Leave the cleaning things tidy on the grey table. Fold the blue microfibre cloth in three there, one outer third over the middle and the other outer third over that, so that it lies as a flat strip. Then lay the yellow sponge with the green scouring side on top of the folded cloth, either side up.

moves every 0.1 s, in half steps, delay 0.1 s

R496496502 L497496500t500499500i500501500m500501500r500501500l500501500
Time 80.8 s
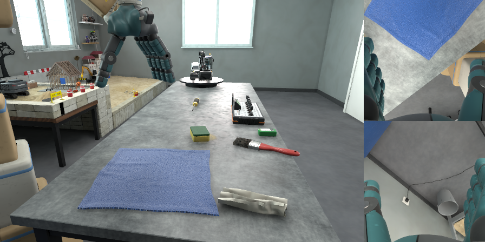C519 R372526267500600500582500557156t500404681i543593684m514593684r486593684l457593684e318468331 L466523421500600500418500443156t500597680i543407683m514407683r486407683l457407683e440478498

L508502499500494500500t500494500i500506500m500506500r500506500l500506500
L530514496499488502500t500488500i500512500m500512500r500512500l500512500
L551528493496480502500t500488500i500512500m500512500r500512500l500512500
L568538495496470502500t500489500i500511500m500511500r500511500l500511500
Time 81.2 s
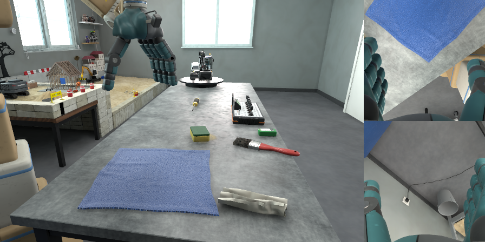C519 R372526267500600500582500557156t500404681i543593684m514593684r486593684l457593684e318468331 L471526421499600499422499438148t500589681i543415684m514415684r486415684l457415684e440478497

L575544499497466500500t500490499i500511500m500511500r500511500l500511500
L575546502497468500500t500490500i500511500m500511500r500511500l500511500
L573548507498466499500t500490500i500511500m500511500r500511500l500511500
L572550515500466497500t500490500i500511500m500511500r500511500l500511500
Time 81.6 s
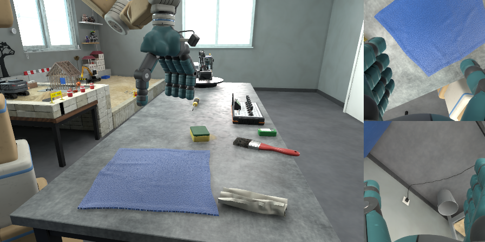C519 R372526267499600500582501557156t500404681i543593684m514593684r486593684l457593684e318468331 L488537420497600497440495420123t500577681i543428684m514428684r486428684l457428684e442478492

L570552520500466497500t500490500i500511500m500511500r500511500l500511500
L567552526500466497500t500490500i500511500m500511500r500511500l500511500
L562554535501466496500t500490500i500511500m500511500r500511500l500511500
L555556540501466496500t500490500i500511500m500511500r500511500l500511500
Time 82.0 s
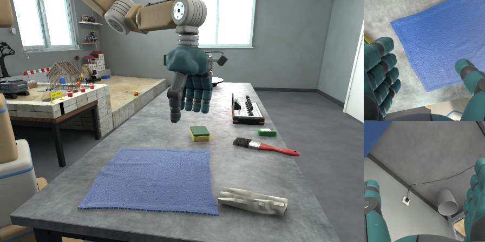C519 R372526267500600500582501557156t500404681i543593684m514593684r486593684l457593684e318468331 L504550425497600496462495407100t500567681i543441684m514441684r486441684l457441684e445478485

L550558546504466495500t500490500i500511500m500511500r500511500l500511500
L546556550504466495500t500490500i500512500m500512500r500512500l500512500
L536550547504470495500t500490500i500512500m500512500r500512500l500512500
L521536540505478497500t500489500i500512500m500512500r500512500l500512500
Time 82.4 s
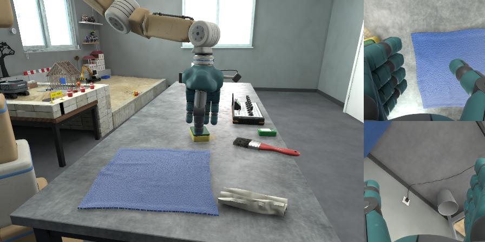C519 R372526267500600500582501557156t500404681i543593684m514593684r486593684l457593684e318468331 L516563435498600498487498401077t500557681i543455684m514455684r486455684l457455684e447477479

L509520526504486495500t500489500i500511500m500511500r500511500l500511500
Lt500489499i500506499m500506499r500506499l500506499
Lt500488499i500504499m500504499r500504499l500504499
L497494500t500488500i500502500m500502500r500502500l500502500
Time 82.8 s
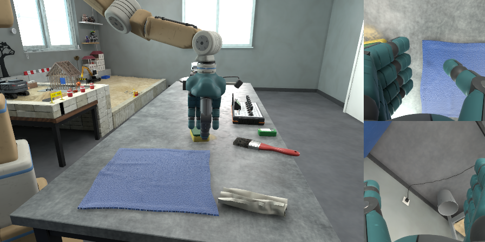C519 R372526267499600500582501557156t500404681i543593684m514593684r486593684l457593684e318468331 L518568439500600499496499400055t500546681i543466684m514466684r486466684l457466684e447477477

Lt500498499i500503500m500503500r500503500l500503500
R497498503 Lt500499500i500500501m500500501r500500501l500500501
R497502503 L497494500t500496500i500501500m500501500r500501500l500501500
R496510502e510500495 Lt500492498i500502499m500502499r500502499l500502499e508508488
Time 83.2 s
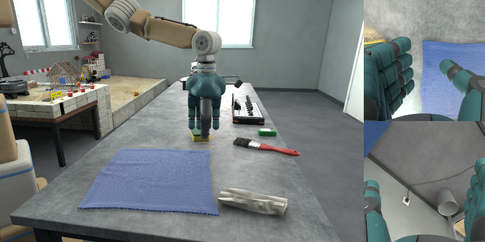C519 R372526267499600500582501557156t500404681i543593684m514593684r486593684l457593684e318468331 L518568439500600500495500400047t500541680i543468684m514468684r486468684l457468684e447477477

R496516502e510512495 Lt500499500i500500499m500500499r500500499l500500499e507516495
R495522503e508518497 L496494502t500499500e507520498
R496526502e510520495 Lt500496500i500501500m500501500r500501500l500501500e508520499
R496532502e510524495 Lt500498501i500499501m500499501r500499501l500499501e510524501
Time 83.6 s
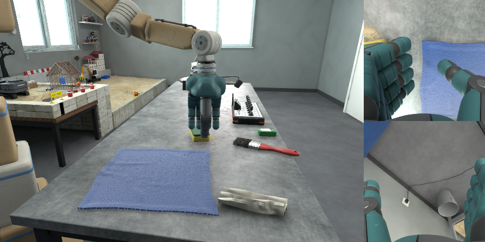C519 R372531267500600500582500557156t500404681i543593684m514593684r486593684l457593684e318472331 L519568439500600500495500400043t500537680i543468683m514468683r486468683l457468683e447480479

R496534502e510528495 Lt500497499i500501500m500501500r500501500l500501500e510526501
R496536502e510528495 Lt500500501i500499500m500499500r500499500l500499500e510526501
R496536502e510528495 Le510526501
R497532503e510528495 Le511526499
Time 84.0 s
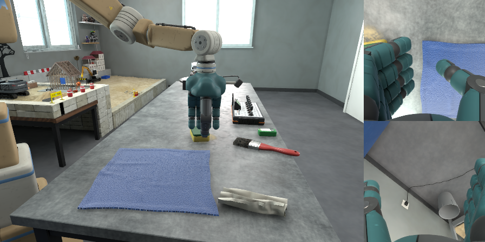C519 R372540267499600500582500557156t500404681i543593684m514593684r486593684l457593684e318480330 L518568439500600500496500400041t500535680i543468683m514468683r486468683l457468683e449486484

R497528503e510524495 Le511522496
R496526502e510520495 Le508520494
R496520502e510512495 L496496502e509516489
R496512502e510506495 L496498502e506512487
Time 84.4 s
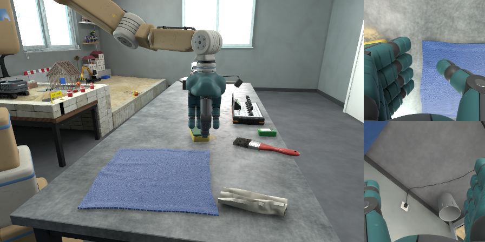C519 R372547267499600500582501557156t500404681i543593684m514593684r486593684l457593684e318488330 L518567439500600500495500400042t500535681i543468683m514468683r486468683l457468683e450491487

R496504502e510498495 Le505508485
R496500502
hold
hold
L497506500
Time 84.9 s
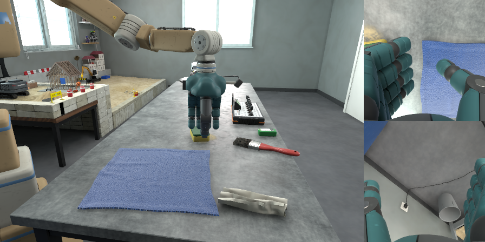C519 R372548267499600500582501557156t500404681i543593684m514593684r486593684l457593684e318491330 L518568439500600500495500400042t500535681i543468683m514468683r486468683l457468683e450492488

L497512500
L497514500
L497510500501500498500
L497506500
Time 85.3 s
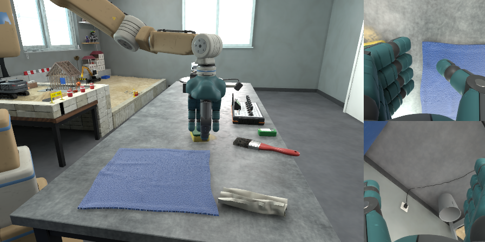C519 R372548267499600500582501557156t500404681i543593684m514593684r486593684l457593684e318491330 L519570439500600500496500400042t500535681i543468683m514468683r486468683l457468683e450493487

hold
L497496500500500500500
L496494502
L497496500
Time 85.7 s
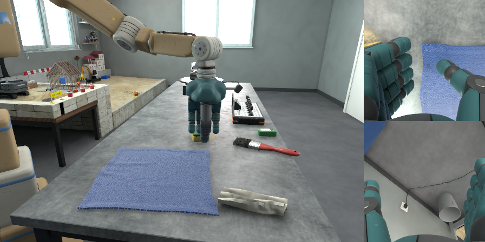C519 R372548267499600500582501557156t500404681i543593684m514593684r486593684l457593684e318491330 L518572439500600500495500400042t500535681i543468683m514468683r486468683l457468683e450494486

L495510493
L495526485
L493534481503500500500
L491538479
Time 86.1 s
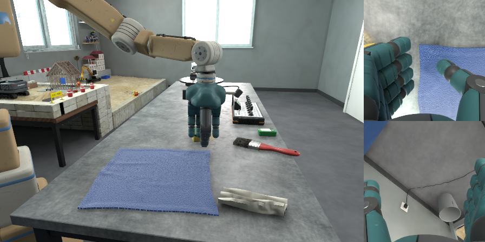C519 R372548267499600500582501557156t500404681i543593684m514593684r486593684l457593684e318491330 L518576437500600500495500400042t500535681i543468683m514468683r486468683l457468683e449496483

L493536483
L495532490
L497522495
L497512500
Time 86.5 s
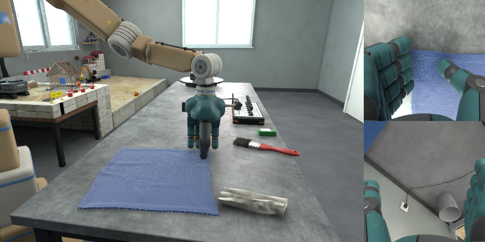C519 R372548267499600500582501557156t500404681i543593684m514593684r486593684l457593684e318491330 L518585433499600501495501400042t500535681i543468683m514468683r486468683l457468683e448499475

L495506503
hold
hold
L496504502503500500500t500495500i500504500m500504500r500504500l500504500
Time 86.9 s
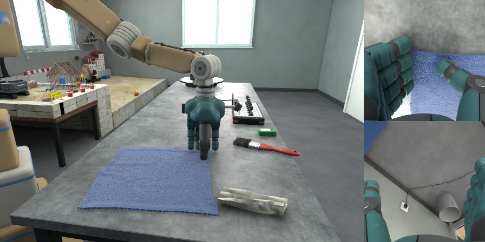C519 R372548267499600500582500557156t500404681i543593684m514593684r486593684l457593684e318491330 L518585433500600500495500400040t500534680i543468683m514468683r486468683l457468683e448499475

R499496502 L494504500
L496504499t500495500i500504500m500504500r500504500l500504500
L494504500t500495500i500504500m500504500r500504500l500504500
L496504502t500496500i500504500m500504500r500504500l500504500
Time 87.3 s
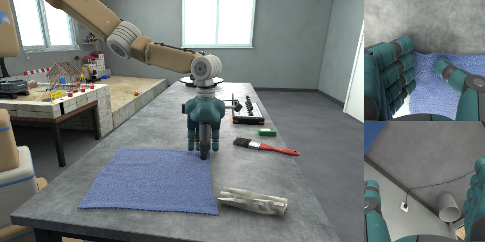C519 R372548267499600500582501557156t500404681i543593684m514593684r486593684l457593684e318490330 L518585432500600500495500400033t500530680i543472683m514472683r486472683l457472683e448499474

L496504502t500496500i500504500m500504500r500504500l500504500
Lt500496500i500504500m500504500r500504500l500504500
L493502502t500496500i500504500m500504500r500504500l500504500
L494502500i500504500m500504500r500504500l500504500
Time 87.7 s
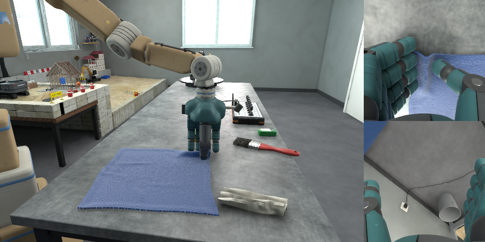C519 R372548267499600500582501557156t500404681i543593684m514593684r486593684l457593684e318491330 L518585431500600500495500400024t500526680i543476683m514476683r486476683l457476683e448499473

L494502500t500497500i500504500m500504500r500504500l500504500
L494502500t500497501i500504501m500504501r500504501l500504501
L494502500t500497501i500504501m500504501r500504501l500504501
L494502500t500497501i500504500m500504500r500504500l500504500
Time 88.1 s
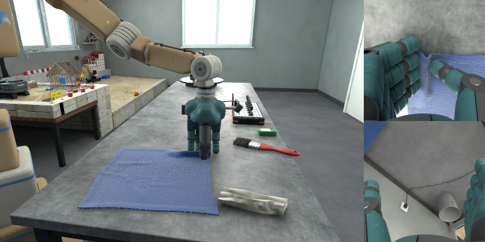C519 R372548267499600500582500557156t500404681i543593684m514593684r486593684l457593684e318491330 L518585430500600501495501400016t500523680i543481684m514481684r486481684l457481684e448499472

Lt500497501i500506500m500506500r500506500l500506500
L494502500t500496501i500506500m500506500r500506500l500506500
Li500505500m500505500r500505500l500505500
L495500503t500496501i500506500m500506500r500506500l500506500
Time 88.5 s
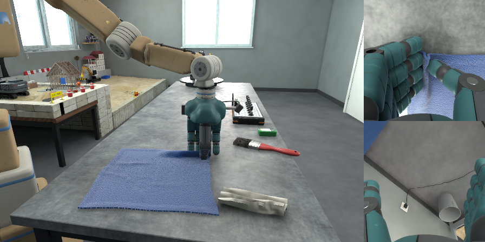C519 R372548267499600500582500557156t500404681i543593684m514593684r486593684l457593684e318491330 L518585429500600501495501400006t500519680i543487684m514487684r486487684l457487684e448499472

Lt500496501i500506500m500506500r500506500l500506500
L496498505t500495500i500506500m500506500r500506500l500506500
L495494503t500500499i500506499m500506499r500506499l500506499
L495480496t500490497i500505498m500505498r500505498l500505498
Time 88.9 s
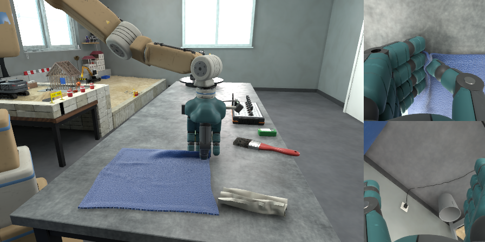C519 R372548267499600500582501557156t500404681i543593684m514593684r486593684l457593684e318491330 L518585429500600501495501400001t500518681i543491685m514491685r486491685l457491685e448499472

L496460483t500482492i500508496m500508496r500508496l500508496
L498444466498500499500t500476489i500510495m500510495r500510495l500510495
L498442453
L498452441
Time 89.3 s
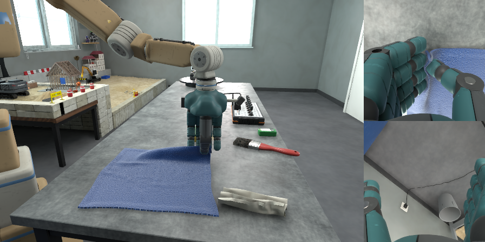C519 R372548267499600500582501557156t500404681i543593684m514593684r486593684l457593684e318491330 L518577424501600501495501400000t500517681i543493684m514493684r486493684l457493684e449498472

L499466431497500500500
L499486428497500497500
L496504428497500492500
L497524436495500488500
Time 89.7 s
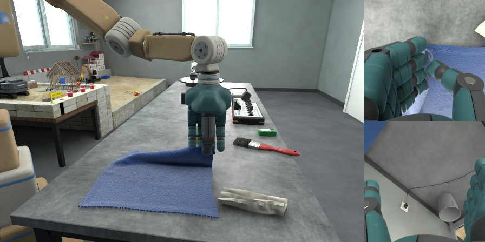C519 R372548267499600500582501557156t500404681i543593684m514593684r486593684l457593684e318491330 L518572409502600499495499400000t500517681i543493684m514493684r486493684l457493684e450497461

L496540446495500488500
L495542466495500490500
L496532480495500490500
L497516495
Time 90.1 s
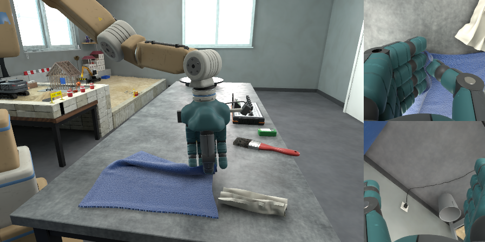C519 R372548267499600500582501557156t500404681i543593684m514593684r486593684l457593684e318491330 L518581398509600496495496400000t500517681i543493684m514493684r486493684l457493684e447499452

hold
hold
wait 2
L497496500t500478490i500509496m500509496r500509496l500509496
L497494497t500486494i500502498m500502498r500502498l500502498
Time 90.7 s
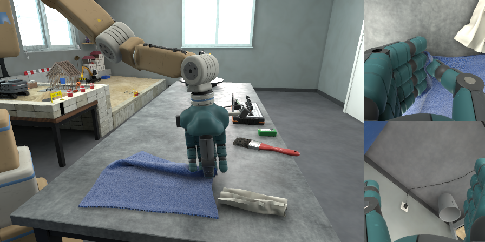C519 R372548267499600500582501557156t500404681i543593684m514593684r486593684l457593684e318491330 L518582397511599495495496400000t500517681i543493684m514493684r486493684l457493684e446501452

L495492493t500503498i500488500m500488500r500488500l500488500
L495494493t500516500i500477500m500477500r500477500l500477500
L497494495t500520500m500479500r500479500l500478500
L497490495500500500500i500486500m500485500r500485500l500484500
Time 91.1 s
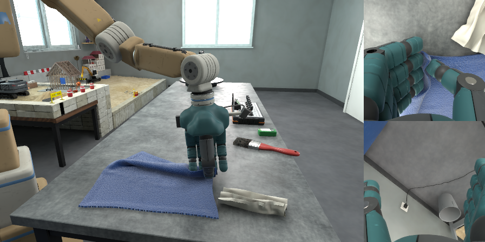C519 R372548267499600500582501557156t500404681i543593684m514593684r486593684l457593684e318491330 L518582396511599495495496400010t500519680i543483684m514483684r486483684l457483684e446500451

L495474490503500505500t500510501i500493500m500492500r500492500
L494456489505498510500t500505500m500497500r500497500
L490432505504496511500t500502500
L481422528505492510500
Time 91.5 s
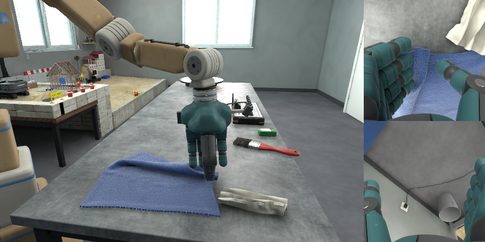C519 R372548267499600500582501557156t500404681i543593684m514593684r486593684l457593684e318491330 L518578394507600497495497400041t500535681i543468684m514468684r486468684l457468684e448497447

L470430553502488504500
L455446567500486500500
L443466575500486500500
L437480570499488502500
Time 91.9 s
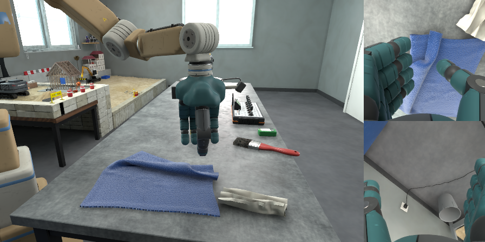C519 R372548267499600500582500557156t500404681i543593684m514593684r486593684l457593684e318491330 L512564404505600499504499400042t500535680i543468684m514468684r486468684l457468684e448499463

L430494566499492502500
L424502561500494503500
L422512557502494504500
L420518553502494504500
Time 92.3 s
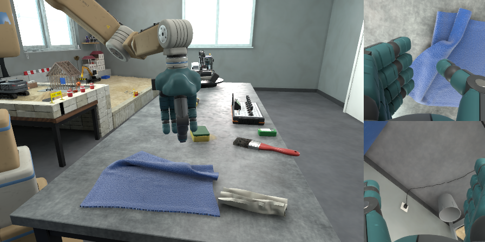C519 R372548267499600500582500557156t500404681i543593684m514593684r486593684l457593684e318491330 L497562418506600499511498401042t500535680i543468684m514468684r486468684l457468684e443502485

L420522550500496506500
L419524549500498506500
L418524546500498506500
L419524541500498506500
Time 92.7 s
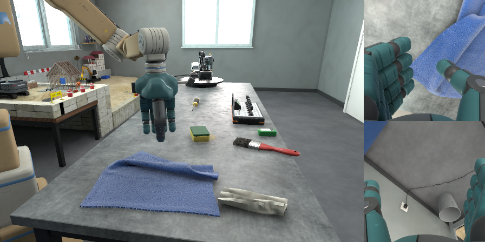C519 R372548267499600500582500557156t500404681i543593684m514593684r486593684l457593684e318490330 L480567429504600499514499401042t500535680i543468684m514468684r486468684l457468684e434504501

L433518532
L452512522502500504500
L474504512
hold
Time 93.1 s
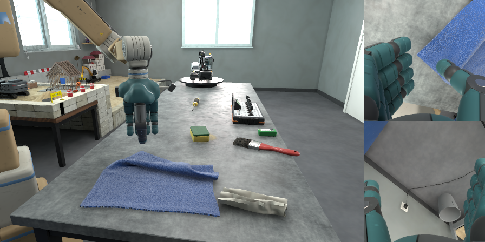C519 R372548267499600500582500557156t500404681i543593684m514593684r486593684l457593684e318490330 L466572436501600500515500401042t500535680i543468684m514468684r486468684l457468684e426506510

hold
hold
hold
hold
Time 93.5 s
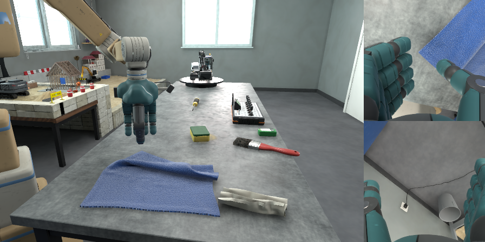C519 R372548267499600500582501557156t500404681i543593684m514593684r486593684l457593684e319490330 L465572436500600500515500401042t500535680i543468684m514468684r486468684l457468684e425506510

L496496502
L496494502
hold
hold
hold
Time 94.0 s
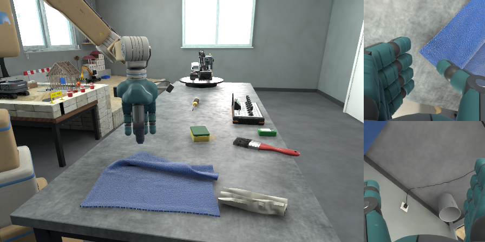C519 R372548267499600500582500557156t500404681i543593684m514593684r486593684l457593684e318490330 L465572436500600500515500401042t500535680i543468684m514468684r486468684l457468684e425506510

L499510489
L501526477
L502534470502502501500
L502538470
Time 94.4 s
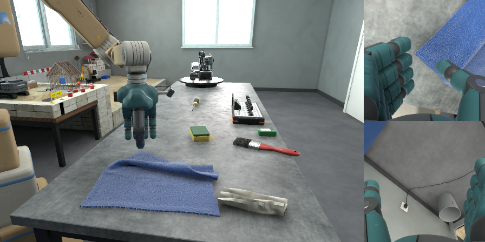C519 R372548267499600500582501557156t500404681i543593684m514593684r486593684l457593684e318490330 L465576433500600500515501401042t500535680i543468684m514468684r486468684l457468684e424509506

L500538476
L499534483501500498500
L499522492
L498512499
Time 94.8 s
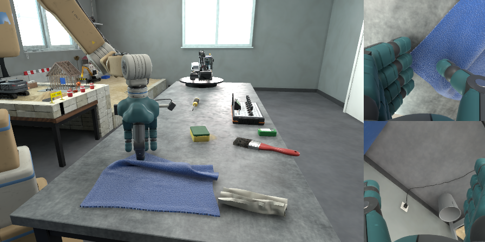C519 R372548267500600500582501557156t500404681i543593684m514593684r486593684l457593684e318491330 L466585428499600502514502401042t500535680i543468684m514468684r486468684l457468684e420516497

hold
hold
hold
L499504502t500496501i500506500m500506500r500506500l500506500
hold
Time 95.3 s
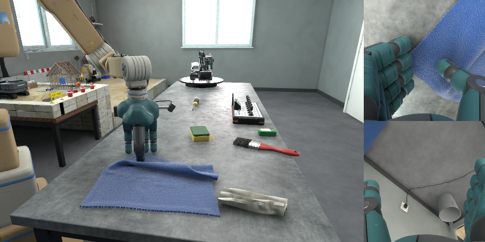C519 R372548267499600500582501557156t500404681i543593684m514593684r486593684l457593684e319490330 L466585428500600501514501401040t500534680i543468684m514468684r486468684l457468684e419517496

L498504499i500506500m500506500r500506500l500506500
Lt500496501i500506500m500506500r500506500l500506500
L499506502t500495500i500506500m500506500r500506500l500506500
L499506502i500506500m500506500r500506500l500506500
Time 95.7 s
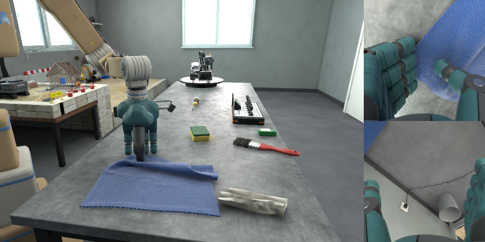C519 R372548267499600500582500557156t500404681i543593684m514593684r486593684l457593684e319490330 L466585427500600501514501401028t500530680i543476684m514476684r486476684l457476684e419517495

L499506502t500495500i500506500m500506500r500506500l500506500
L499506502i500506500m500506500r500506500l500506500
L497506500t500496501i500506500m500506500r500506500l500506500
L497504500t500496501i500505500m500505500r500505500l500505500
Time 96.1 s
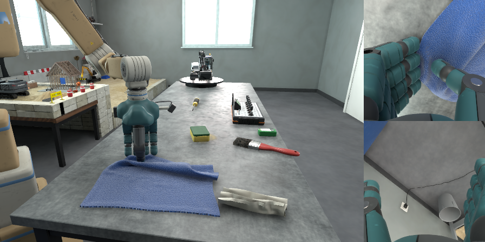C519 R372548267500600500582500557156t500404681i543593684m514593684r486593684l457593684e319490330 L466585426500600501514501401017t500525680i543483684m514483684r486483684l457483684e419517494

L497506500t500496501i500505500m500505500r500505500l500505500
L497506500t500496500i500505500m500505500r500505500l500505500
Lt500496500i500505500m500505500r500505500l500505500
L497506503t500496500i500505500m500505500r500505500l500505500
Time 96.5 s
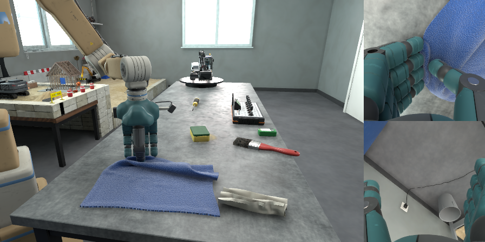C519 R372548267500600500582500557156t500404681i543593684m514593684r486593684l457593684e319490330 L466585425500600501514501401006t500521680i543489684m514489684r486489684l457489684e419518493

L499504502t500496501i500505500m500505500r500505500l500505500
L497502500t500496501i500505500m500505500r500505500l500505500
Lt500496501i500504500m500504500r500504500l500504500
L497502503t500496499i500503499m500503499r500503499l500503499
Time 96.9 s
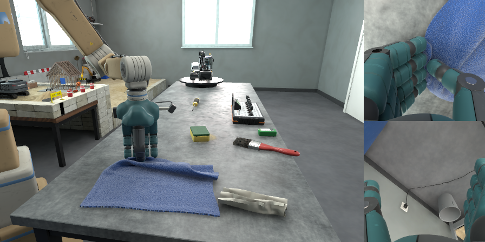C519 R372548267500600500582500557156t500404681i543593684m514593684r486593684l457593684e319490330 L466585424500600501514501401000t500518681i543493684m514493684r486493684l457493684e419518492

L497500503t500488495i500507497m500507497r500507497l500507497
L497498503500502500500t500480490i500510495m500510495r500510495l500510495
L497486500500510500500t500479490i500511495m500511495r500511495l500511495
L495470496500518500500
L493454486500526500500
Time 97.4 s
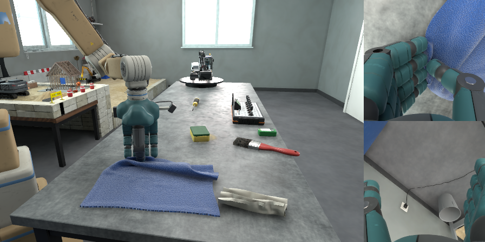C519 R372548267499600500582501557156t500404681i543593684m514593684r486593684l457593684e319490330 L466584424500600501510501401000t500518680i543494684m514494684r486494684l457494684e420518493

L492450482500530500500
L488452477500532500500
L485456474499532502500
L482464472499532502500
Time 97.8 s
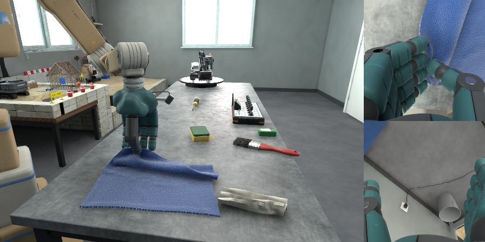C519 R372548267499600500582501557156t500404681i543593684m514593684r486593684l457593684e318490330 L465575420500600501488501401000t500517680i543495684m514495684r486495684l457495684e422517491

L482472469499532502500
L478482468500532500500
L476490466498532499500
L475502468500532500500
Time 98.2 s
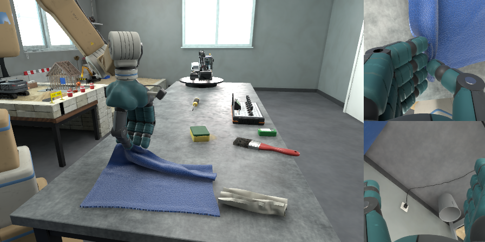C519 R372548267499600500582501557156t500404681i543593684m514593684r486593684l457593684e318491330 L461569413500600500464500407000t500517680i543495684m514495684r486495684l457495684e422519485

L475510471500532500500
L477520472499532502500
L478528476500532500500
L480534480498532499500
